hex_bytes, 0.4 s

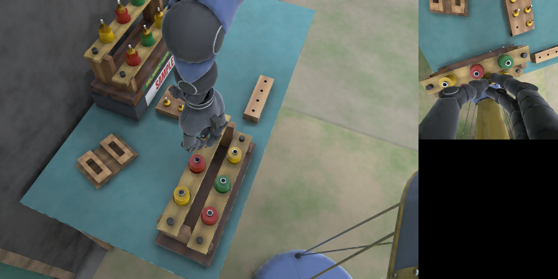R 1 663 386, 6 100 7, 69 -9 72, 0, tips 0 -10 175, 15 12 178, -15 3 175. Base. Camera 944, 2 86 50, 100 -2 0

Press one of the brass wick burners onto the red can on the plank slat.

48752F8107EB84354DFFF8008008008007EC7FA800800800800800800
